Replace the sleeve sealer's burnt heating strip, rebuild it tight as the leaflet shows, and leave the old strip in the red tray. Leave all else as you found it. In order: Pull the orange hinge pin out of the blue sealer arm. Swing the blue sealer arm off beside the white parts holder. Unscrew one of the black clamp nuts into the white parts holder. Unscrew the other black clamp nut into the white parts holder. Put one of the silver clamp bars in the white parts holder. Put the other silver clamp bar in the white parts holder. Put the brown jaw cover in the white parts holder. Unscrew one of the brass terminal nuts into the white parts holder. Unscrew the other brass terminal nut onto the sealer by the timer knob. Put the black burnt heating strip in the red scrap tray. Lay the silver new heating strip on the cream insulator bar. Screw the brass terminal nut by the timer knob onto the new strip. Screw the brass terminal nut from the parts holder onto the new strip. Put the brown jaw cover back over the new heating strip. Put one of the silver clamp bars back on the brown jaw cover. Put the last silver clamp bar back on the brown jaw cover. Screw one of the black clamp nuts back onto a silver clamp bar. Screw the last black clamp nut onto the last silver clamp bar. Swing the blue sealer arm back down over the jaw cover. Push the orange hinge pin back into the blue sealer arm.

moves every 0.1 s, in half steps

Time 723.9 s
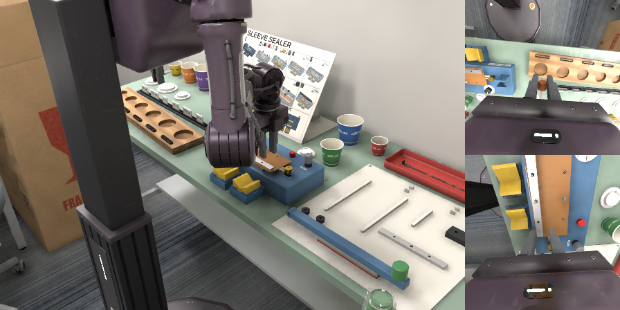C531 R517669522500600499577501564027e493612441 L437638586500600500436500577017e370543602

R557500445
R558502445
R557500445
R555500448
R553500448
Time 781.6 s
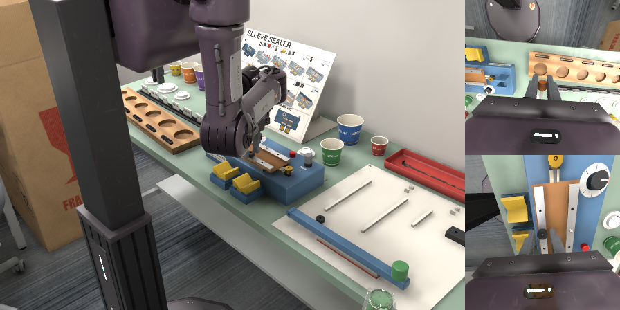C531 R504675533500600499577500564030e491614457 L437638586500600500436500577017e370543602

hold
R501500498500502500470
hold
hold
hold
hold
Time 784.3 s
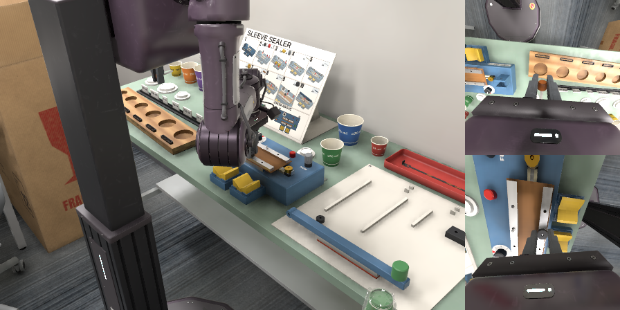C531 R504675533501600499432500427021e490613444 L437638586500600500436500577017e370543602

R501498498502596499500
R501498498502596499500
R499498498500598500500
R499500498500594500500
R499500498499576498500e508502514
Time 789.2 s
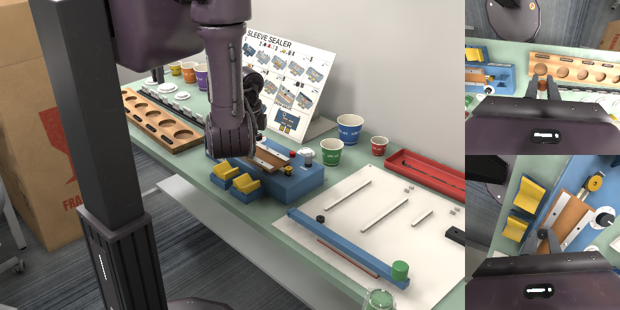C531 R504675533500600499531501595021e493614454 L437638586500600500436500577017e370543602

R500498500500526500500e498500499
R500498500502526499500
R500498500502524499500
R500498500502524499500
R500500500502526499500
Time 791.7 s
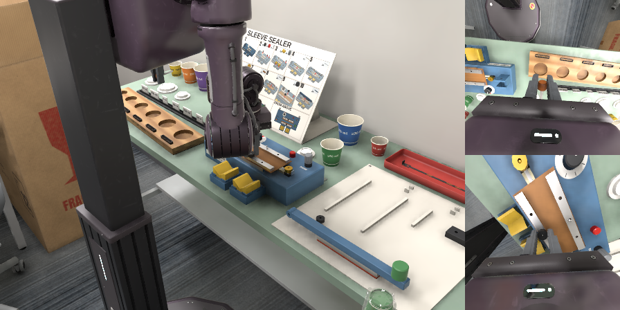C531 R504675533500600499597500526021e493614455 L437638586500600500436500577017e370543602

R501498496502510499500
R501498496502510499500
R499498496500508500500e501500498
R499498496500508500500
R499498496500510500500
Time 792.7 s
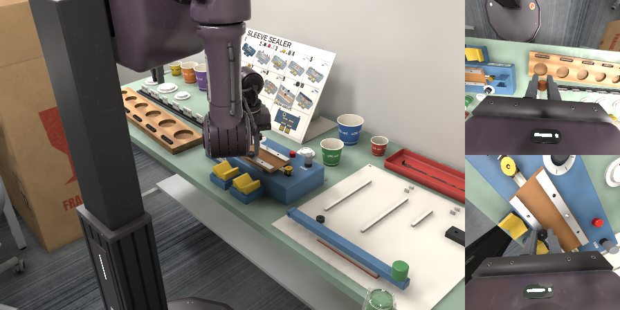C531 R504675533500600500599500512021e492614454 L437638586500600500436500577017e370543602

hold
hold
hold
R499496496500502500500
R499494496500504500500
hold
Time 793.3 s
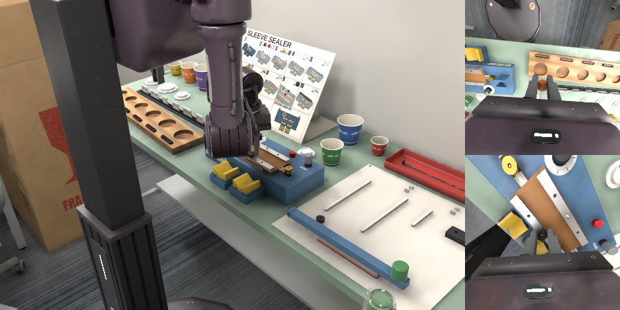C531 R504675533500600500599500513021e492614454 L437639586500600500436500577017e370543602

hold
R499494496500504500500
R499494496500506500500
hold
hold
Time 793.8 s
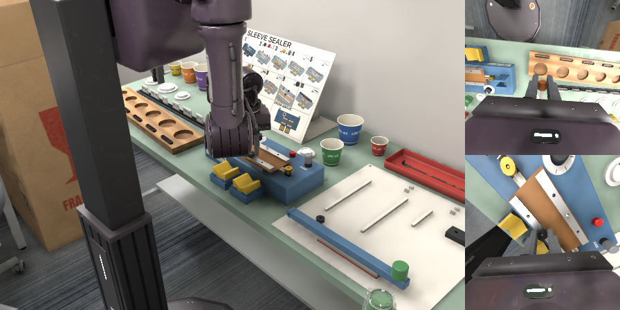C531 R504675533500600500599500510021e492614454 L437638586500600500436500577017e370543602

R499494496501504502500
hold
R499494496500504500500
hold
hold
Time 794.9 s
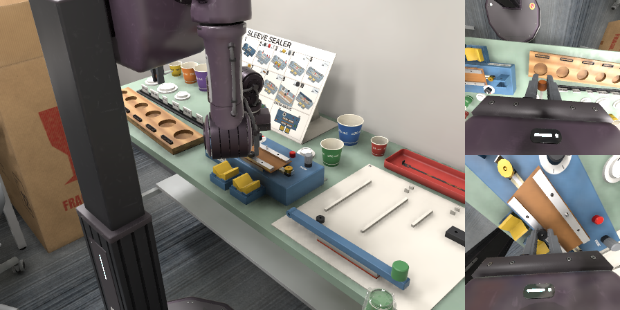C531 R504675533500600500600500506021e492614453 L437638586500600500436500577017e370543602

hold
hold
hold
R499498498500500500514
R499498498500500500509 L501498496
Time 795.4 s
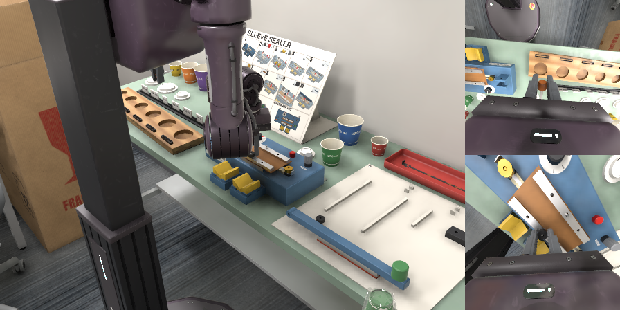C531 R504675533500600499600500506021e493614454 L437638586500600500436500577017e370543602

hold
hold
hold
hold
R501500496
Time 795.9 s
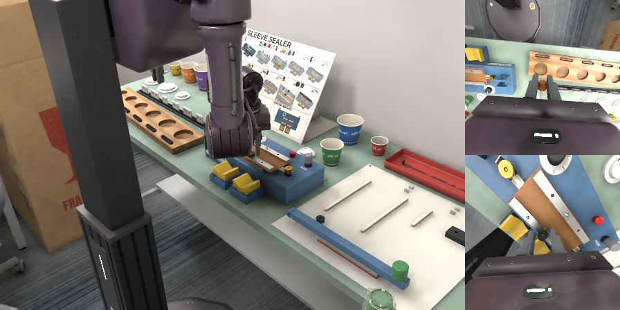C531 R503675534500600499600500506030e493614454 L437638586500600500436500577017e370543602

hold
hold
hold
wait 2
R499494498
R501490496
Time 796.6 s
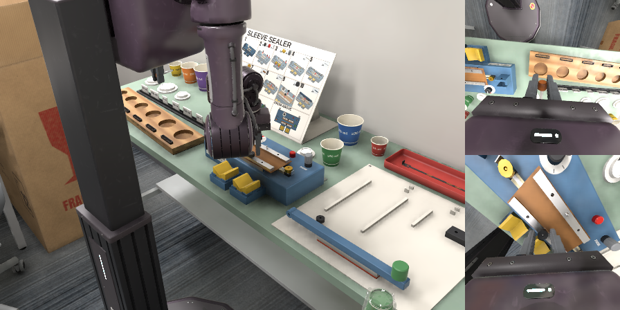C531 R504675533500600499600500506030e493614454 L437638586500600500436500577017e370543602

R501494496
hold
hold
R499492498501496502500
R501482498501490502500
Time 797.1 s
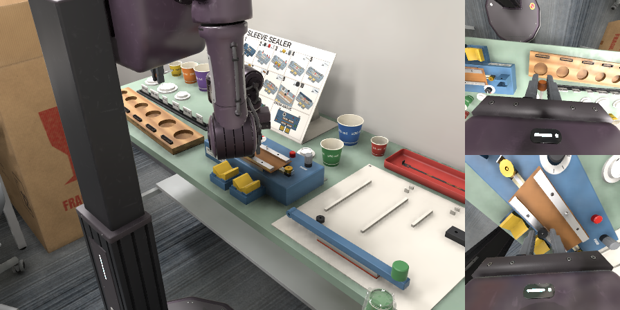C531 R504673533500600499600500507030e495614453 L437638586500600500436500577017e370543602

R505478494500478500500
R510478493502466499500
R515484489500452500500
R519492486500438500500
R524498484500426500500
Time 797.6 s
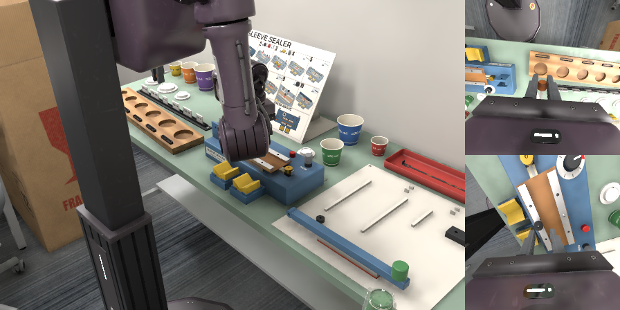C531 R506669532500600499592500538030e499613449 L437638586500600500436500577017e370543602

R528498483500418500500
R532498480500414500500
R531498478500414500500
R531498478500414500500
R530498481500414500500
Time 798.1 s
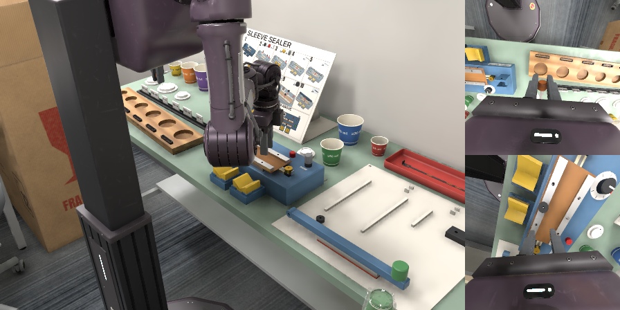C531 R515668527500600499529501596030e493612442 L437638586500600500436500577017e370543602

R530498481500412500500
R530498481500412500500
R530500481500414500500
R530500481500414500500
R531498478500414500500
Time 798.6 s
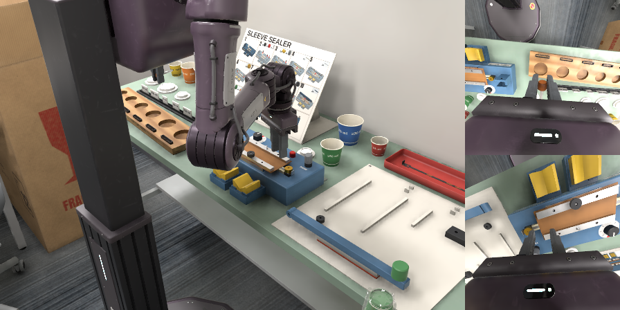C531 R524668522501600499449501586030e486611440 L437638586500600500436500577017e370543602

R529498472500412500500
R527502465500414500500
R526504455500414500500
R526502448500414500500
R525502444500414500500
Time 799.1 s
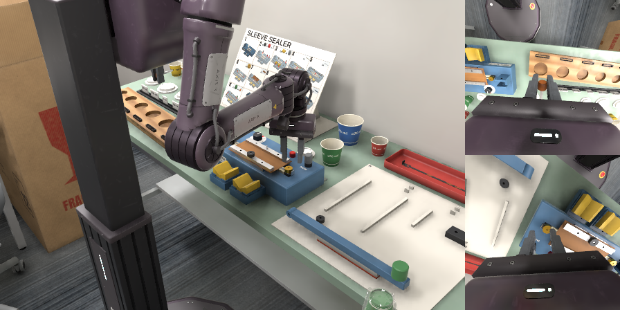C531 R532669512500600500402500520030e476610440 L437638586500600500436500577017e370543602

R524504447500412500500
R524502449500412500500
R524502447500414500500
R524502447500414500500
R523502445499412498500
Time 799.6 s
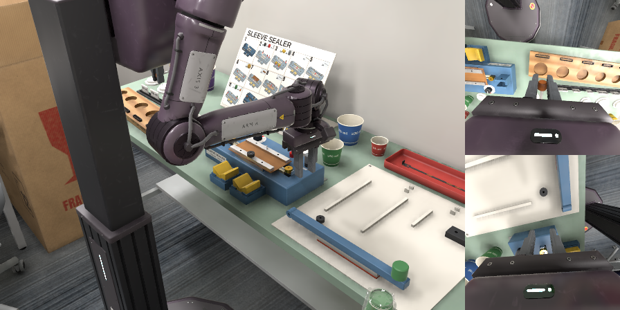C531 R537670499500600500415500448030e468609445 L437638586500600500436500577017e370543602

R523502445499412498500
R524504449500420500500
R515504468500450500500
R505500488498482501500
hold
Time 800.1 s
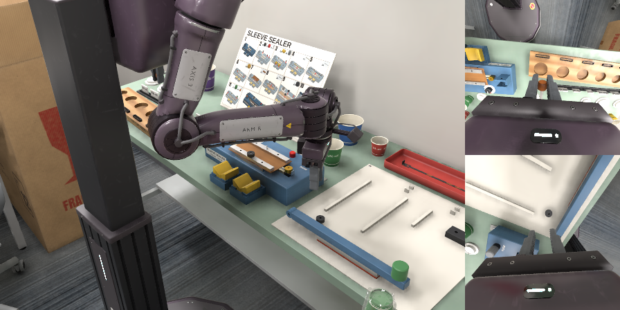C531 R543670488500600500464500407030e466609451 L437638586500600500436500577017e370543602

hold
hold
R499500496
hold
R499502498
R499506496
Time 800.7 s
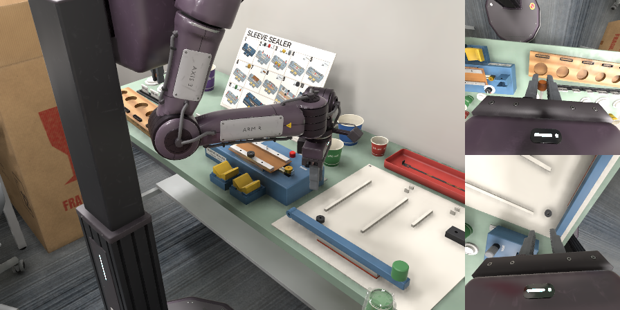C531 R542671488500600500464500407030e467609451 L437638586500600500436500577017e370543602

hold
hold
hold
R501502498502498499500
R503508495502496499500
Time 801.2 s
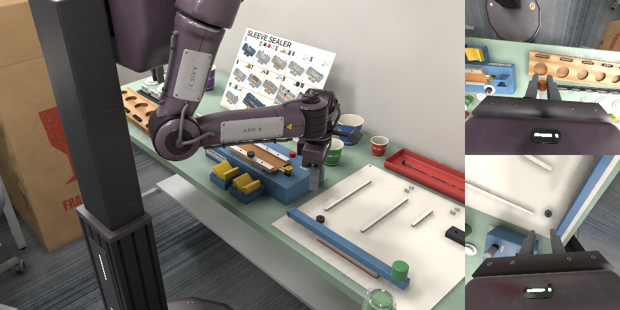C531 R543672488500600500465500406030e467609450 L437638586500600500436500577017e370543602

R504512493500494500500
R504516493500492500500
R505520490500488500500
R506524486500486500500
R508528485500476500500
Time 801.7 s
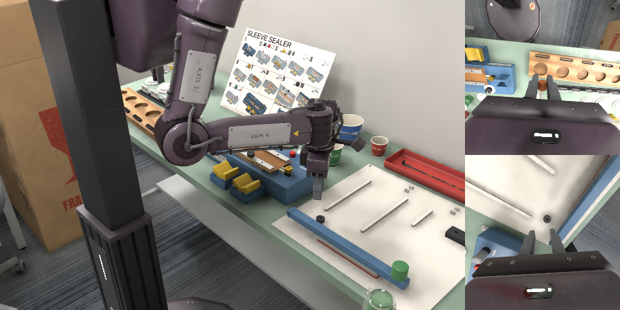C531 R544677486500600500476500403030e470609445 L437638586500600500436500577017e370543602

R508530485500466500500
R506526486500458500500
R504520486500458500500
R505518488502464501500
R505518490502472501500
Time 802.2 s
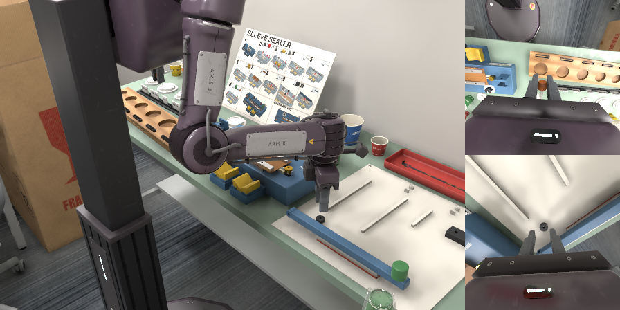C531 R546684483500600500511500401030e479609436 L437638586500600500436500577017e370543602

R503518495500482500500
R499516498e512496484
R497512497
R498506499
hold
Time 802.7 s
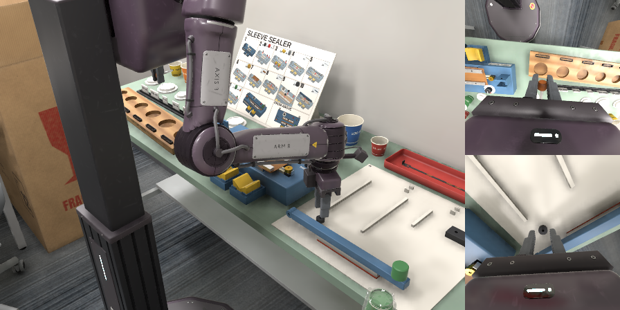C531 R546687483500600500517500401030e482608432 L437638586500600500436500577017e370543602

R499502498
hold
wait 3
R499498498
R498498501
hold
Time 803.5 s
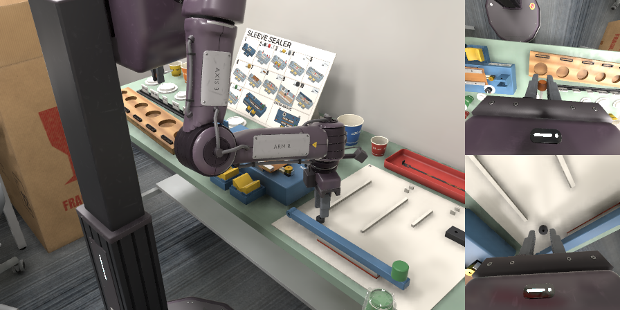C531 R546687483500600500517500401030e483608432 L437638586500600500436500577017e370543602

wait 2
R499502498
R499506496
R498510494
R499510496
R499510496
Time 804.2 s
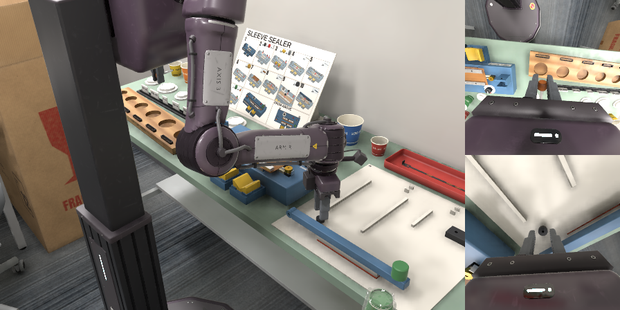C531 R545689482500600500517500401030e484608431 L437638586500600500436500577017e370543602

R499510496
R499510496
R499510498
R499510498
R499510498
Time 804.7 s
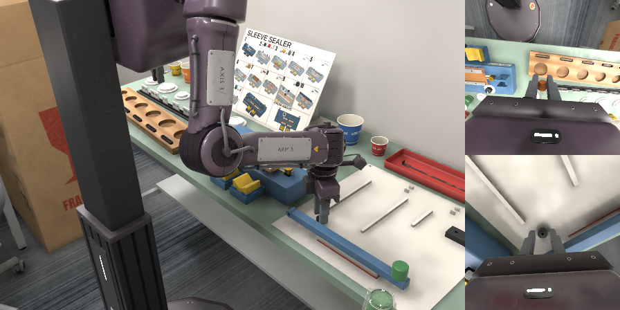C531 R545692482500600500517500401030e485607429 L437638586500600500436500577017e370543602

R499508498
R501506498
hold
hold
hold
R498500499500500500470
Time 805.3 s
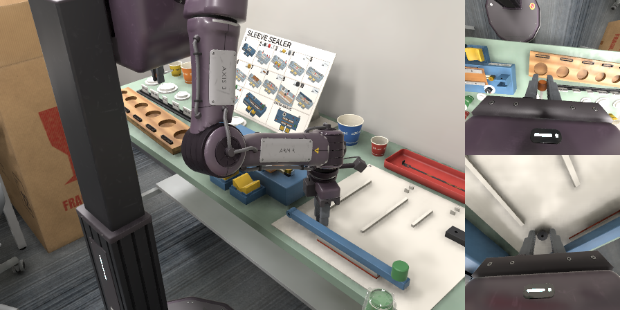C531 R546694482500600500517500401030e486607429 L437638586500600500436500577017e370543602

hold
hold
hold
hold
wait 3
R499492498502496499500
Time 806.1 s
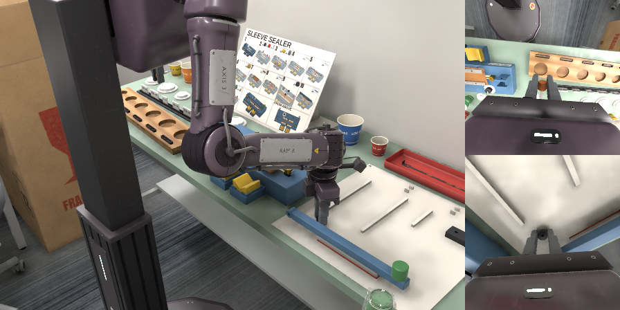C531 R545694482500600500517500401021e486607429 L437638586500600500436500577017e370543602

R499484498502494499500
R499476498500492500500
R500468500500490500500
R500460500500488500500e478508525
R498454501500484500500
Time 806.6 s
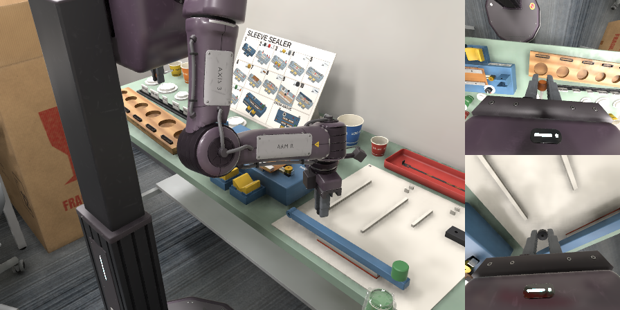C531 R545686482500600501525500403021e483608431 L437638586500600500436500577017e370543602

R492450509498476501500
R488450522498466501500e475518568
R484460538500458500500e472516573
R480472550501452502500e476510559
R477478555498450501500
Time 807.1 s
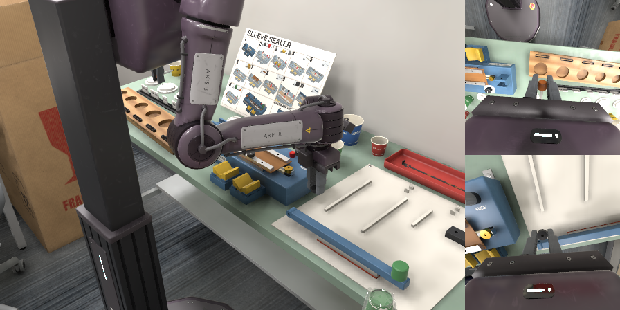C531 R543675489501600500552500415021e476611446 L437638586500600500436500577017e370543602

R478480557500452500500e491502532
R477484555500454500500
R475486556501454502500e499502519
R475488554500456500500
R471492555502458499500
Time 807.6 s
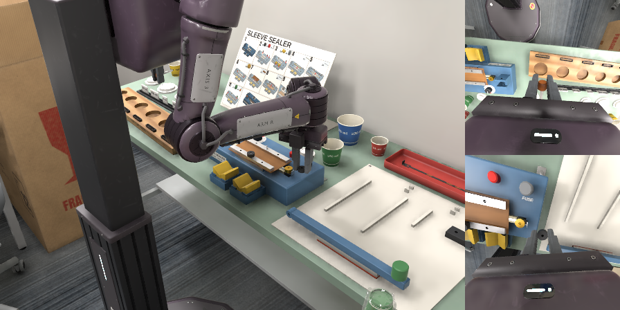C531 R536671505500600500585500447021e475612452 L437638586500600500436500577017e370543602

R468496554500458500500
R469498555501458502500
R471498555501460502500
R471496555502460499500e520504519
R471496555502460499500e521504514
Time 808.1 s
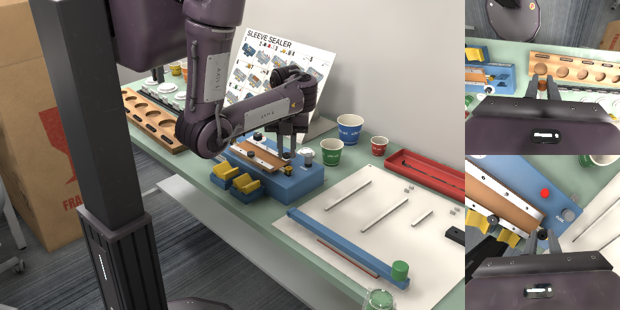C531 R527670522500600500599500488021e481613457 L437638586500600500436500577017e370543602

R471498555500460500500
R471498555501458502500
R468498554501458502500
R472498546500462500500
R476500539500466500500
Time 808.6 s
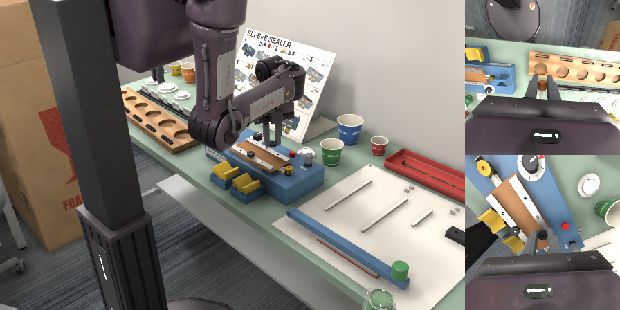C531 R519669538500600499596500527021e486614465 L437638586500600500436500577017e370543602

R480502529502472501500
R485502519502478501500
R492504507500488500500
R496506501
R499506498
